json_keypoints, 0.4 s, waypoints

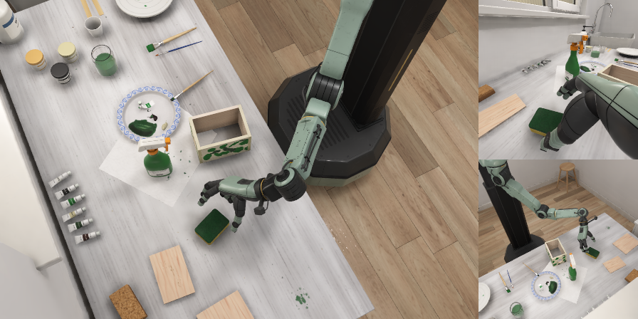R 730 358 88, 55 21 -81, 36 -93 0, 106, tips 20 -5 149, 30 119 150, 8 122 150, -13 49 80. Camera 878 745 1510, -18 -33 -92, -89 45 1
{"arm": {"points": [664.4, 333.1, 185.5, 707.1, 416.7, 87.8, 752.5, 299.3, 88.3], "thumb": [19.7, -4.9, 148.7], "index": [30.2, 118.6, 150.5], "middle": [7.8, 121.7, 150.1], "ring": [-13.2, 48.8, 79.7]}}

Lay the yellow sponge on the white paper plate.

{"arm": {"points": [680.6, 338.3, 137.5, 727.2, 411.8, 39.8, 764.7, 314.7, 40.2], "thumb": [19.8, 6.3, 148.7], "index": [30.2, 108.9, 150.3], "middle": [7.8, 109.9, 150.1], "ring": [-13.2, 48.8, 79.5]}}
